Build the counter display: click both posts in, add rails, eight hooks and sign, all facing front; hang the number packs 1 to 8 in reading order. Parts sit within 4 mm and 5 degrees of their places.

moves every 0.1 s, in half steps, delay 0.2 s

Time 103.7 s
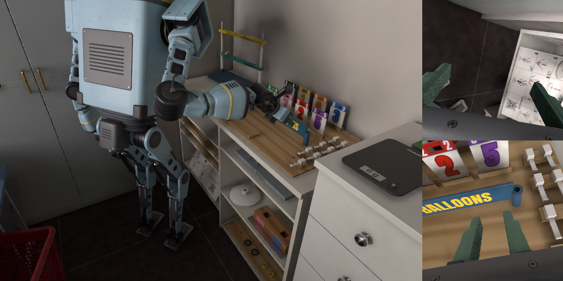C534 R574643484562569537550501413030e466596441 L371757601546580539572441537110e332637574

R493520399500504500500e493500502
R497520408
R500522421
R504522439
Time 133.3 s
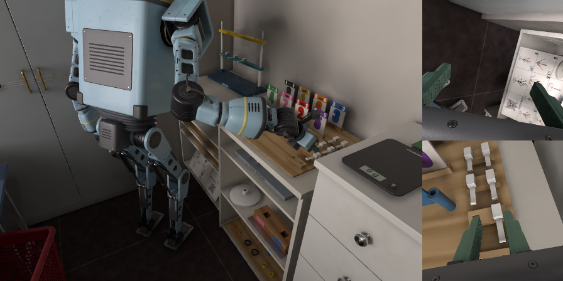C534 R591652456563569535548501412030e480596440 L371757601546580539572441537110e332637574

hold
hold
hold
R507510504
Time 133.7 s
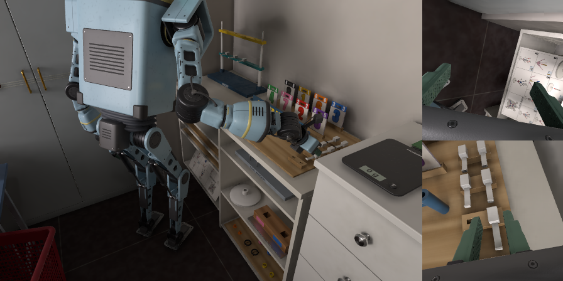C534 R593655456563569535548501412030e483599442 L371757601546580539572441537110e332637574

R514518508
R518518509
R514516508
R511514507
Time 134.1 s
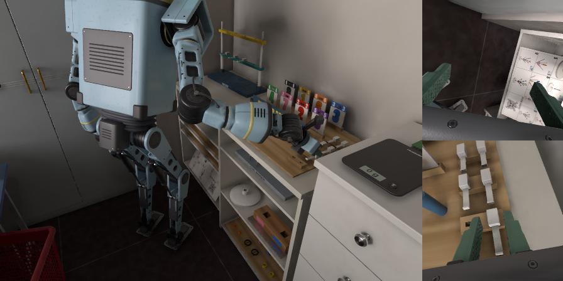C534 R595658457563569535548501412030e485600442 L370757601546580539572441537110e332637574

R509510506
R505506503
hold
hold
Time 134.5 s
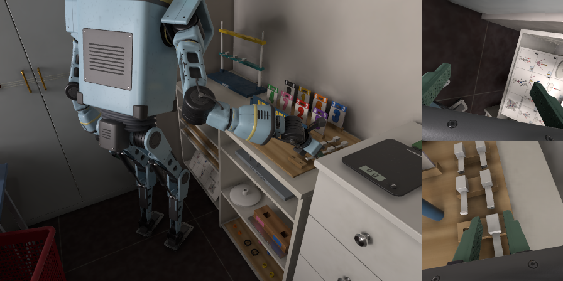C534 R598660459563569535548501412030e488602444 L370757601546580539572441537110e332637574

hold
R500500500500502500470
hold
hold
hold
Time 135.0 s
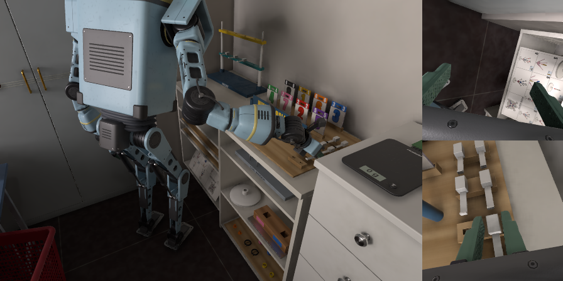C534 R598660459563569535547501412018e488602444 L371757601546580539572441537110e332637574

R500496500
R500490500
R500484500
R500480500
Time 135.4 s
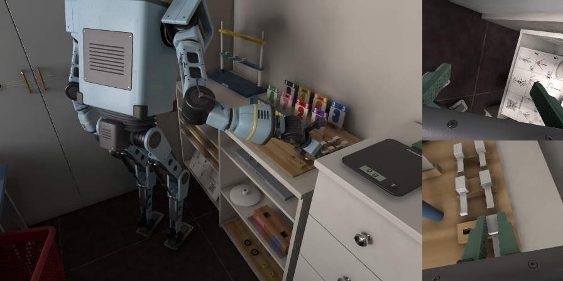C534 R598659459563569534547501412015e488601443 L371757601546580539572441537110e332637574

R500478500
R500476500
R500480500
R500490500
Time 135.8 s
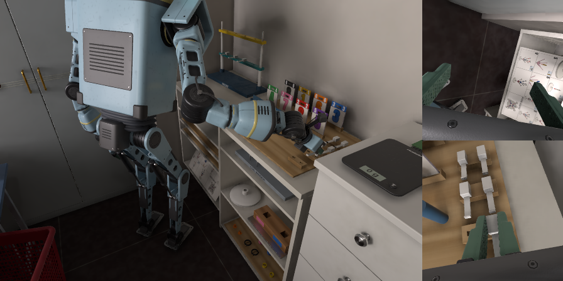C534 R598655459563569534547501412015e487600442 L371757601546580539572441537110e332637574

hold
hold
R496494509
R491486520
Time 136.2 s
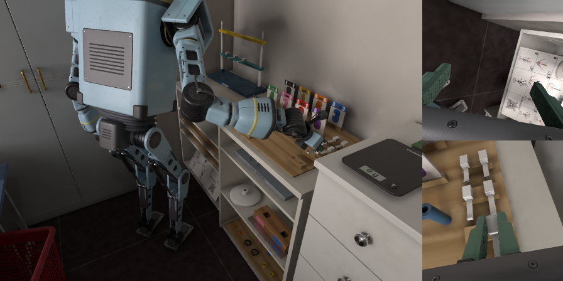C534 R598653459563569535547501412015e487598442 L371757601546580539572441537110e332637574

R485478533
R482472545500498500500
R479466557
R476464568500498500500e480496497
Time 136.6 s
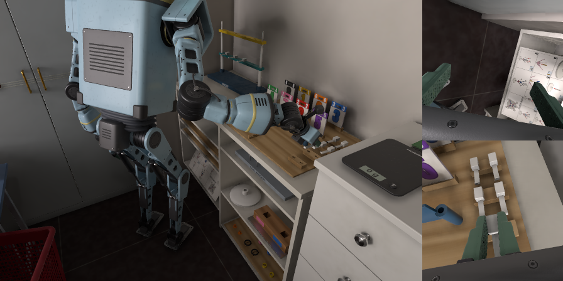C534 R595650464563570534547501412015e485596440 L371757601546580539572441537110e332637574

R475462580e484514506
R479460590501498502500e494514507
R480462594
R483466595
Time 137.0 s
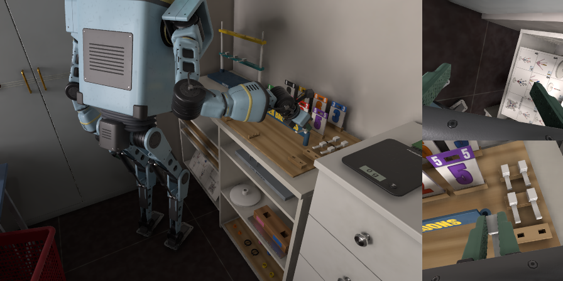C534 R589641483562570535549501413015e481595440 L371757601546580539572441537110e332637574

R489472598500498500500
R493474599
R496478600499498502500
R500482601
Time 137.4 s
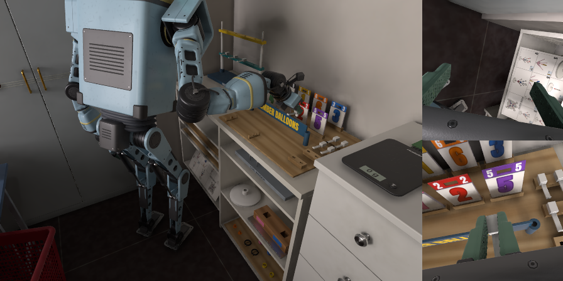C534 R586634504561571536549501413015e487600443 L370757601546580539572441537110e332637574

R504486602501498502500
R506490603
R504490604500498500500
R500490603
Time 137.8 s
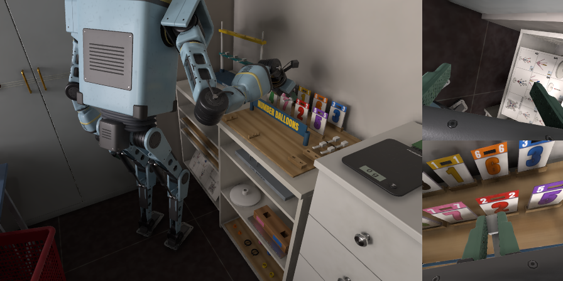C534 R586631526560571536550502414015e502606450 L370757601546580539572441537110e332637574

R494490602499498502500e584504549
R488488602e584496551
R482488601
R476488601499498502500
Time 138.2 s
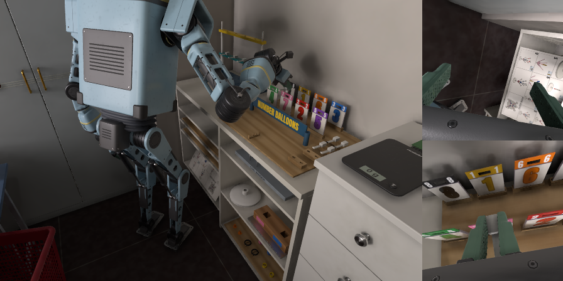C534 R585629549559572536551501414015e521608461 L370757601546580539572441537110e333637574

R468488599
R463486596502498501500
R458486590502498501500e560492578
R454486587e550502585
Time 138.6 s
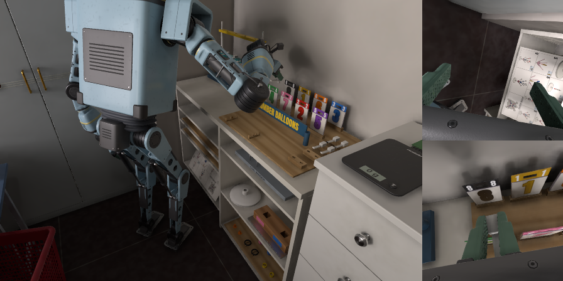C534 R580626568559573536551501414015e533607472 L371757601546580539572441537110e333637574

R450488588e532518597
R447486592e522524607
R447484594e507530614
R451486593500498500500
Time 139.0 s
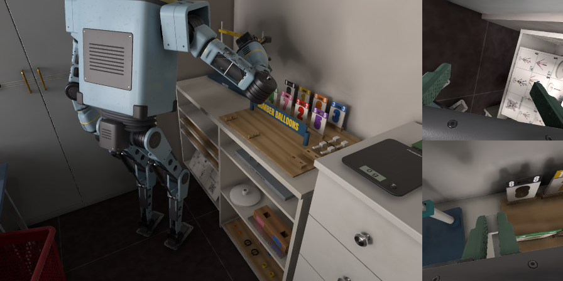C534 R568623589559573536551501414015e545610497 L371757602546580539572441537110e332637574

R456484596
R464488598501498498500
R479490596
R493494589502498499500
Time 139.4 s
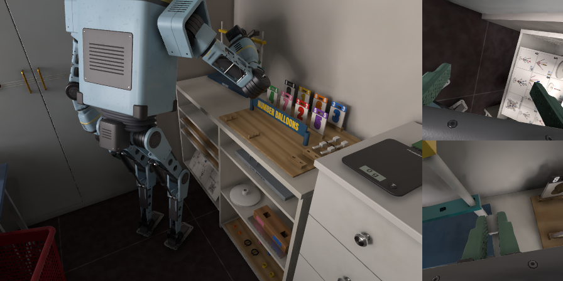C534 R560620607559573536552501414015e543615517 L370757601546580539572441537110e333637574

R506500578502498499500
R515506570501498498500
R515514554
R511520538
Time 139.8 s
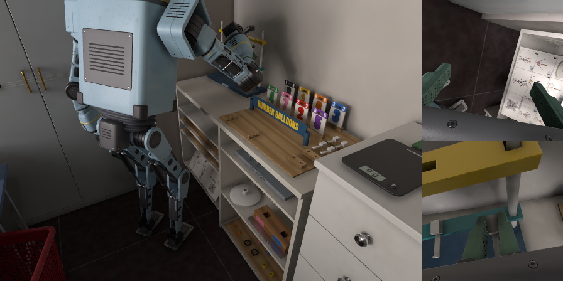C534 R559620626559572537552501415015e539616537 L371757601546580539572441537110e333637574

R508524519
R503524505e502504494
R500516500
R500504500
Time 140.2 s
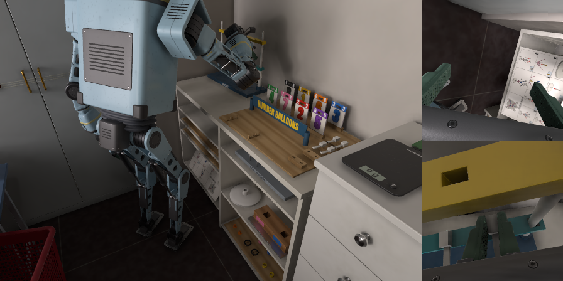C534 R561625633559572537552501415015e537616543 L371757601546580539572441537110e332637574

hold
hold
R500504500
R500508500499498498500
R500510500
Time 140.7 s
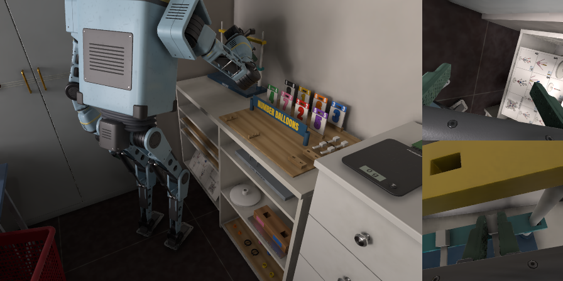C534 R561625633559572537553501415015e538616542 L370757601546580539572441537110e332637574

R500508500
R499504498
R497506497499500502500
hold
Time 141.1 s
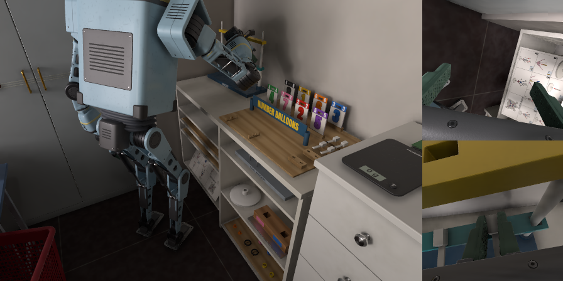C534 R561627633560571538553500415015e537616542 L370757601546580539572441537110e332637574

R496502499
R498506499
R500512500
R500514500
